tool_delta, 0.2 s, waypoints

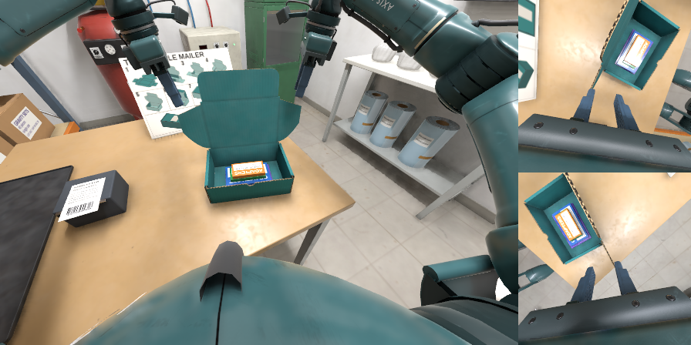R 109 179 484, -17 99 2, 10 0 99, 36. L -201 176 421, 16 98 7, 41 -1 -91, 36. Base. Camera 433, 0 72 69, 100 0 0

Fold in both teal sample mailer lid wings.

R500500500500500500500 L496485501501500500500
